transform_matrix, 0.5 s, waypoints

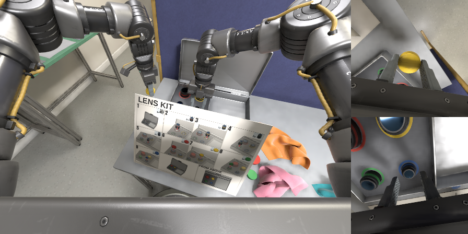R 556 -109 76, -13 4 -99, -30 -95 0, 43. L 593 121 142, 0 0 -100, 92 39 0, 43. Base. Head 0 54. Camera 123 0 575, 58 0 -81, 0 -100 0
right matrix: 0.946 -0.297 -0.132 0.556 -0.294 -0.955 0.038 -0.109 -0.137 0.003 -0.991 0.076; gripper: 0.043
left matrix: -0.387 0.922 0.001 0.593 0.922 0.387 0.002 0.121 0.001 0.001 -1.000 0.142; gripper: 0.043
base: 0.000 0.000 0.000
head: 0.002 0.947

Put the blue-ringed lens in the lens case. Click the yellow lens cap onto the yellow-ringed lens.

right matrix: 0.946 -0.296 -0.131 0.556 -0.294 -0.955 0.038 -0.109 -0.137 0.003 -0.991 0.101
left matrix: -0.387 0.922 0.002 0.593 0.922 0.387 0.001 0.121 0.001 0.002 -1.000 0.167; gripper: 0.033
